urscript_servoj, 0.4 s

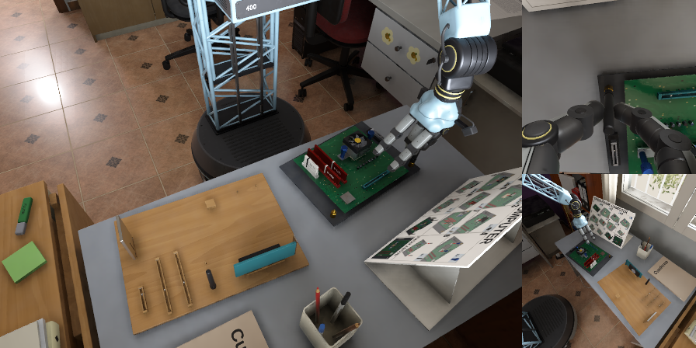R joints -37 54 -36 93 41 46 74, 764 159 834, 0 0 -100, -1 -100 0, 8, tips 0 -17 176, 30 121 161, 0 14 178, -30 121 160. Torso joints 505. Camera 1146 -508 1552, -55 27 -79, 45 89 -1
servoj([-0.6449, 0.9499, -0.6230, 1.6282, 0.7148, 0.8017, 1.2886])
rq_move(242)
set_thumb([0.000, -0.017, 0.176])
set_index([0.030, 0.121, 0.161])
set_middle([0.000, 0.014, 0.178])
set_ring([-0.030, 0.121, 0.160])
set_torso([0.505])

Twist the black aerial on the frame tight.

servoj([-0.6734, 0.9693, -0.6695, 1.6270, 0.7647, 0.8237, 1.4961])
rq_move(255)
set_thumb([0.000, 0.005, 0.165])
set_index([0.030, 0.111, 0.169])
set_middle([0.000, -0.020, 0.160])
set_ring([-0.030, 0.111, 0.168])
